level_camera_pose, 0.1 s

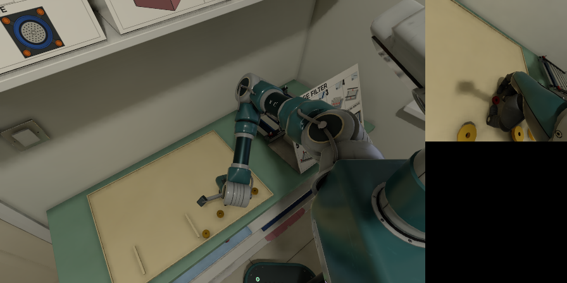R -14 797 406, 0 100 0, -24 0 97, 15, tips 18 26 107, 17 68 107, 6 44 74, -10 41 66, -22 39 59. Base. Camera 1649, -5 76 65, 100 7 0
R497699351500600500476500597015t500500500i500500500m500500500r500500500l500500500 B500500500

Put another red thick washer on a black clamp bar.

R497700351500600500476500597016
